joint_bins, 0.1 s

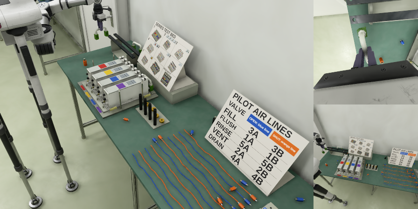R joints -77 102 83 95 77 96 -28, 700 246 202, 0 0 -100, 15 -99 0, 12. Torso joints 669. Base. Camera -17 -1616 1082, 42 64 -64, 84 -55 1

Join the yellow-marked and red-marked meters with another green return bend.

133 131 127 132 124 127 106 0 128 128 128 128
